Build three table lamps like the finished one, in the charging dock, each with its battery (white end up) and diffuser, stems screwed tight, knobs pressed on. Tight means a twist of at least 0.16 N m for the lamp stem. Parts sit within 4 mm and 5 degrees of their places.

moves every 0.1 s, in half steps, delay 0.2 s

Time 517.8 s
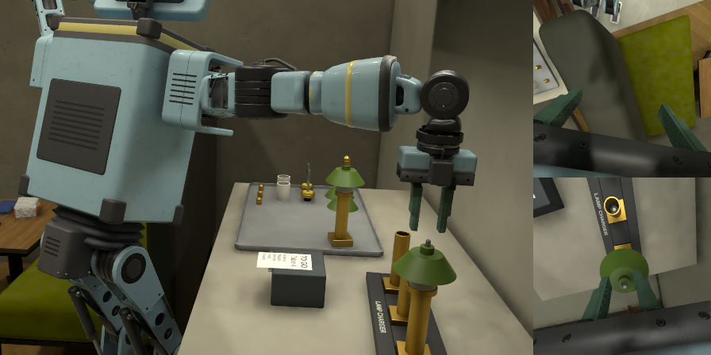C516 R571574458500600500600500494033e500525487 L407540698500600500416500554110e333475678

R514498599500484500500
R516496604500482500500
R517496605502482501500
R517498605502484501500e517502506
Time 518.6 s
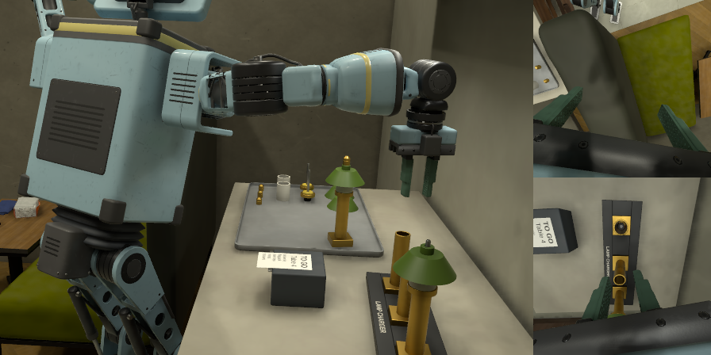C516 R577572501500600500598500519036e501523488 L407540698500600500416500554110e333475678

R513498605501482498500
R510500602501482498500
R509502604502484501500e546510524
R508504607502484501500
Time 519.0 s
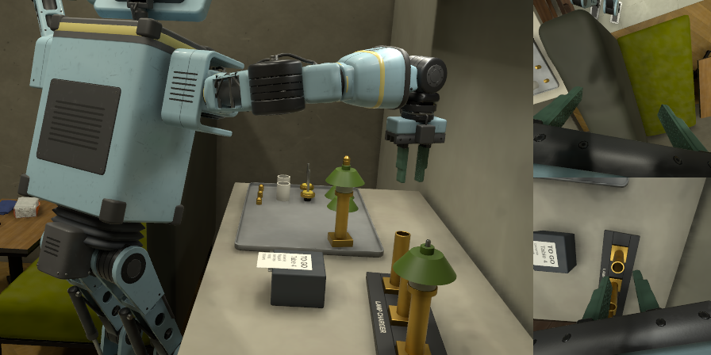C516 R580572524500600500595500531032e509523492 L407540698500600500416500554110e333475678

R508504607500482500500
R508502605500482500500
R510504606500482500500e561518544
R510506606502482501500
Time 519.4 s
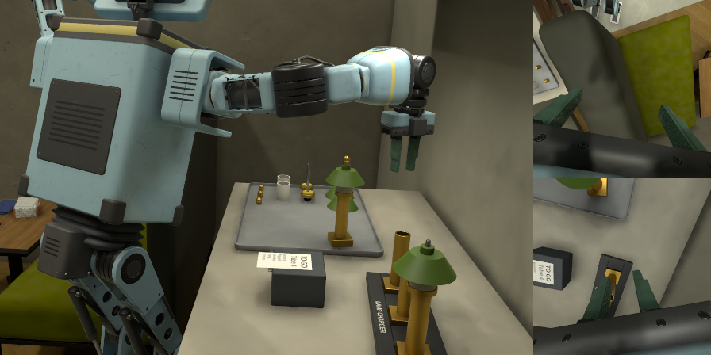C516 R581573547500600500590500543032e521525499 L407540698500600500416500554110e333475678

R509506608502482501500
R508504607500484500503
R506504606500484500500
R504506601501484498496
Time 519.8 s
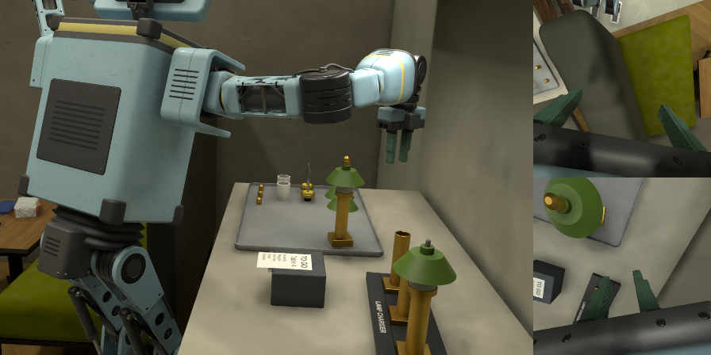C516 R583574570499600500584501555034e535530511 L407540698500600500416500554110e333475678

R504506590501484498500
R503504579500486500500
R503502565500490500500
R501500555500492500500
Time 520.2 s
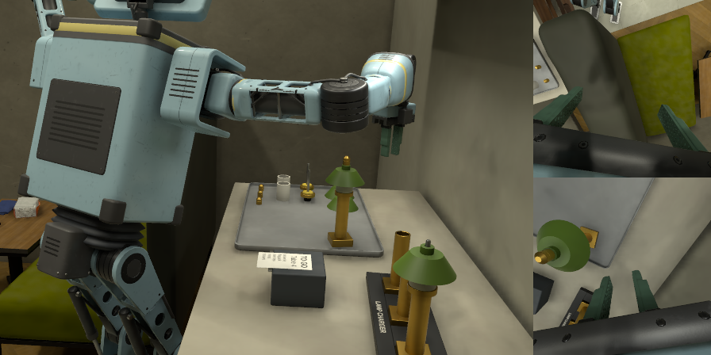C516 R584575590500600500577500564030e545535525 L407540698500600500416500554110e333475678

R501498540500494500500
R502500529501496498500
R502500514501498498500
hold
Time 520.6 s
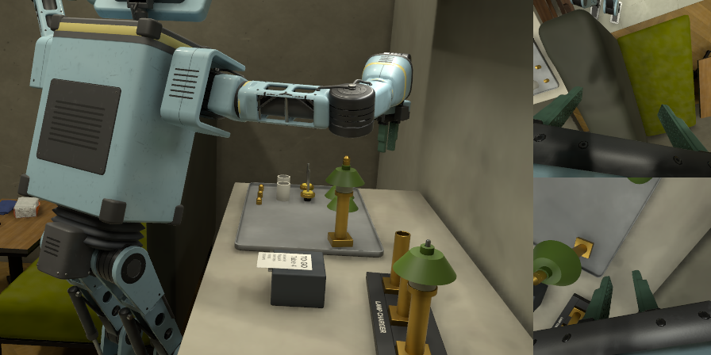C516 R584575599500600500574500568030e548538533 L407540698500600500416500554110e333475678

hold
hold
R499502502
R496504509502498501500
R491510524502494501500e504498511
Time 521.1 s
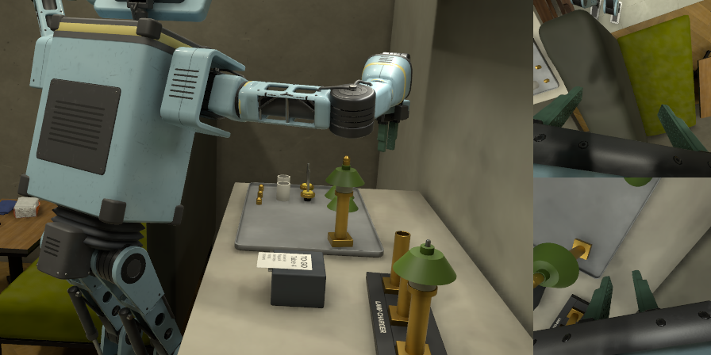C516 R584575600500600500574500568030e549539534 L407540698500600500416500554110e333475678

R482518543504492502500
R473524563505490503500
R463532575505486503500e513506539
R452532590506482501500
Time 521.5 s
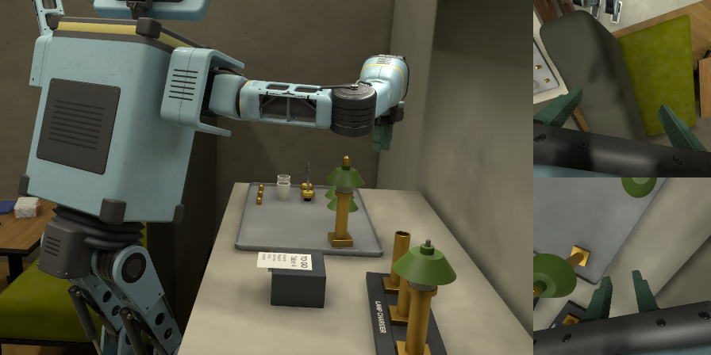C516 R580578608499600503570499572030e550540538 L407540698500600500416500554110e333475678

R439530598508480502500e514502555
R424536606508476502500e515498562
R413534607508476502500e512494569
R400536606508474502500e509492575
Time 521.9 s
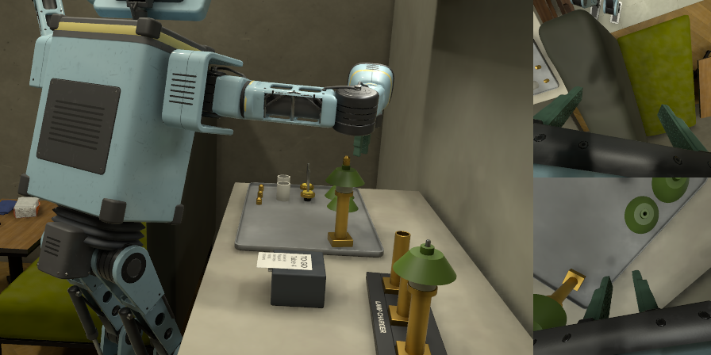C516 R567586629497600508558496581030e553540550 L407540698500600500416500554110e333475678

R391532602508472502500e505484579
R382540588505472503500e501482582
R380532579505472503500e495472582
R379534561504472502500e491466582
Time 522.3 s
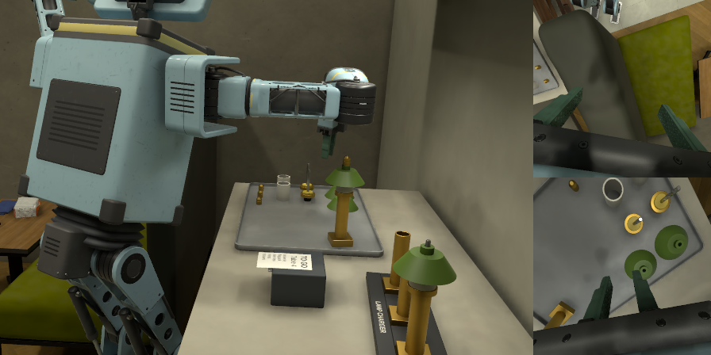C516 R544593651494599511541492591030e554537568 L407540698500600500416500554110e333475678

R387536544500474500500e488464578
R394538528498476499500e483460576
R406536513497478497500e476454570
R420534501497482497500e473452563
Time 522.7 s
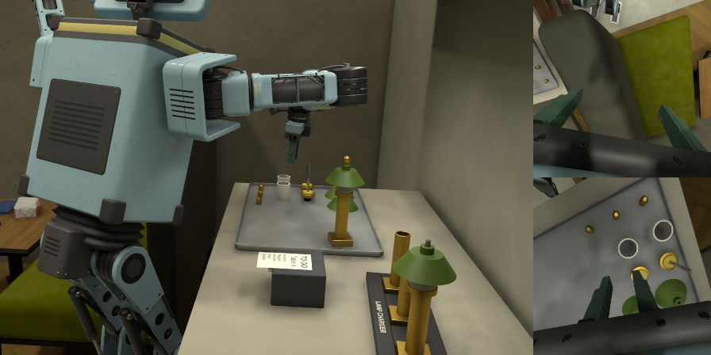C516 R520601661492599510522492597030e551529585 L407540698500600500416500554110e333475679

R436536490495484496500e472456555
R450532484494486495500e472458551
R464524483494490495500e471456544
R475526477494492495500e472464536
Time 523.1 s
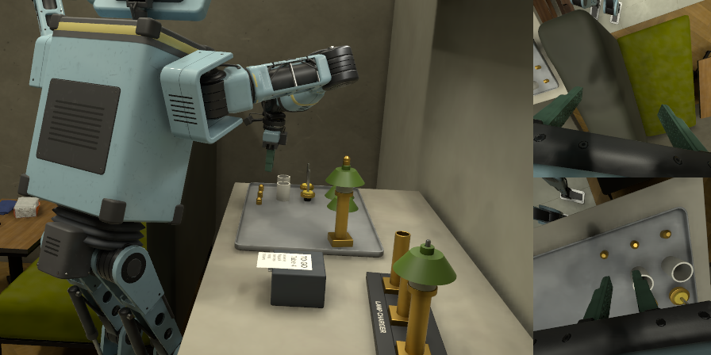C516 R505608660495600506509495599030e545519598 L407540698500600500416500554110e333475678

R485516480495494496500e474464528
R491516481495496496500e478472523
R494514484495498496500e483482518
R499504493
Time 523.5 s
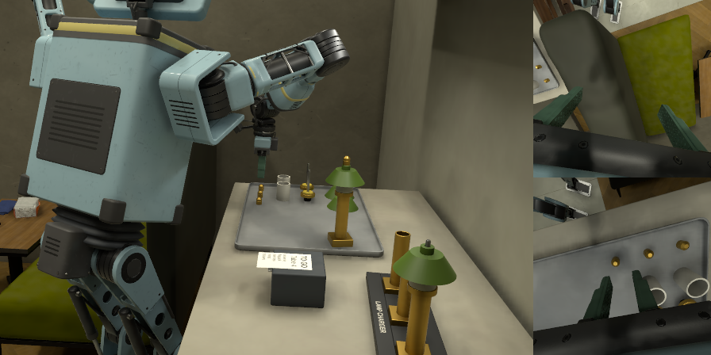C516 R501613655498600501505499600030e539512605 L407540698500600499416500554110e333475679

R501504494498498499500e492492507
R500506496
hold
hold
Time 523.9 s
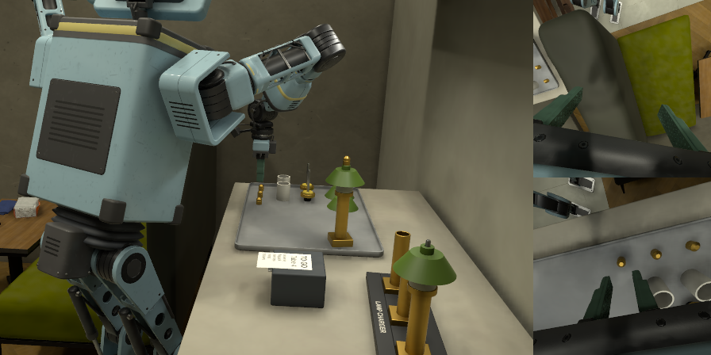C516 R501615653500600500504500600030e538510607 L407541698500600499416500554110e333476679

hold
hold
hold
R500506500e505510498
R501514498e508520497
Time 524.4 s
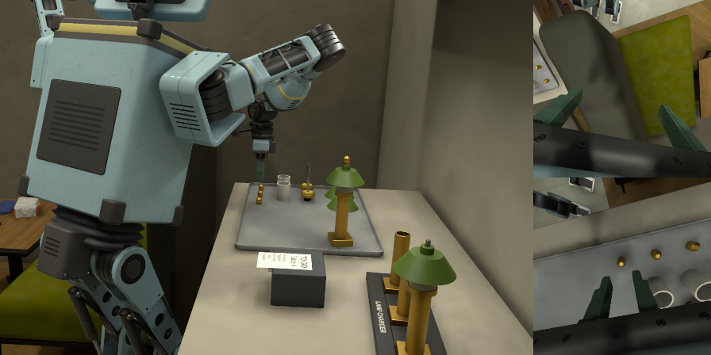C516 R501614654500600500504500600030e538510607 L407540698500600500416500554110e333476678

R501522498e512532499
R500528500e514542498
R499538497e518554499
R501530503e513544495
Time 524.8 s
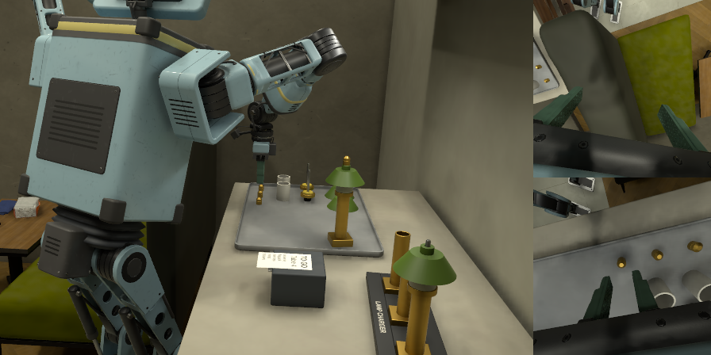C516 R501618653500600500503500600030e540517606 L407540698500600500416500554110e334475679

R500534496e510544498
R499522502501502498503e505530498
R498524499
R500512500500500500496e506520496
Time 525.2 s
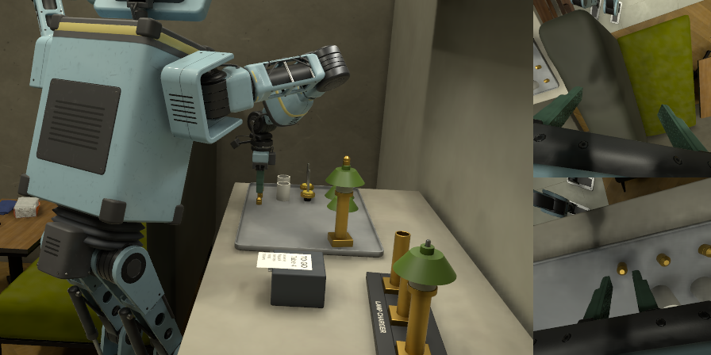C516 R501624653500600500504500600030e542526606 L407540698500600500416500554110e333475678

R500506500
hold
hold
hold
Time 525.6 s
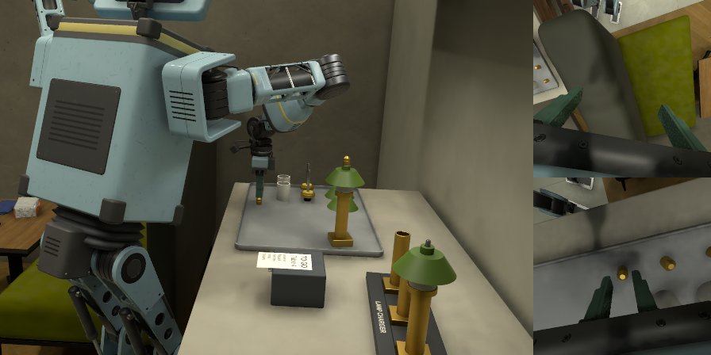C516 R501627653500600499504501600029e543529606 L407540698500600500416500554110e333475678

hold
hold
R499504497
R499508497e504514495
R500510500
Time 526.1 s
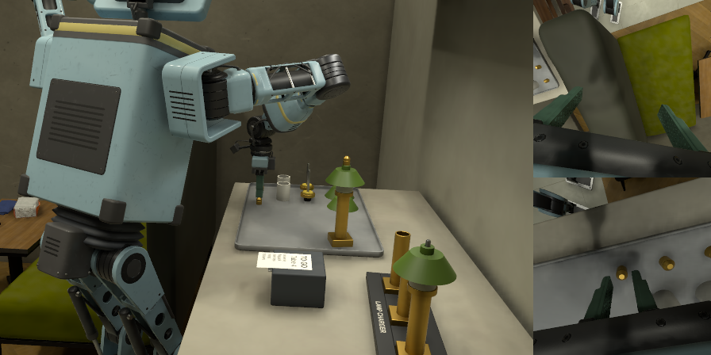C516 R501627653500600500504500600029e543529606 L407540698500600500416500554110e333475678

R500512500e505522494
R500512500
R501512498
R500512500503500499500
